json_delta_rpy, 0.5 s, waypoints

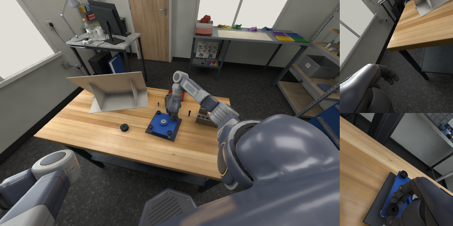R 477 -294 865, 0 -1 -100, -64 77 0, 20, tips 14 26 124, 24 62 126, 6 60 125, -10 40 63, -21 39 57. L 411 471 944, 0 0 -100, -100 -1 0, 73, tips 15 -3 125, 24 -91 126, 6 -91 126, -10 -40 66, -21 -39 60. Base. Head -30 50. Camera 102 -38 1437, 56 -32 -76, -50 -87 0

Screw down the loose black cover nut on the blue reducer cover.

{"right": {"position": {"x": 0.3, "y": 0.0, "z": -1.0}, "rotation": {"roll": 0.4, "pitch": -0.4, "yaw": -59.2}, "grip": 0.05, "thumb": {"thumb_x": 3.5, "thumb_y": 17.4, "thumb_z": -5.1}, "index": {"index_x": -2.0, "index_y": -9.8, "index_z": -3.0}, "middle": {"middle_x": -0.9, "middle_y": -7.8, "middle_z": -3.1}, "ring": {"ring_x": 0.0, "ring_y": 0.0, "ring_z": -3.9}, "little": {"little_x": 0.6, "little_y": 1.0, "little_z": -4.0}}, "left": {"position": {"x": -0.5, "y": 0.2, "z": -0.2}, "rotation": {"roll": -0.1, "pitch": 0.1, "yaw": -0.4}, "thumb": {"thumb_x": 0.0, "thumb_y": 0.8, "thumb_z": 0.0}, "index": {"index_x": 0.0, "index_y": -0.2, "index_z": 0.0}, "middle": {"middle_x": 0.0, "middle_y": -0.2, "middle_z": 0.0}, "ring": {"ring_x": 0.0, "ring_y": 0.0, "ring_z": 0.2}, "little": {"little_x": 0.3, "little_y": 0.0, "little_z": -0.1}}, "base": {"forward": 0.2, "left": -0.5, "turn_left": 0.0}, "head": {"pan": 0.2, "tilt": -0.1}}
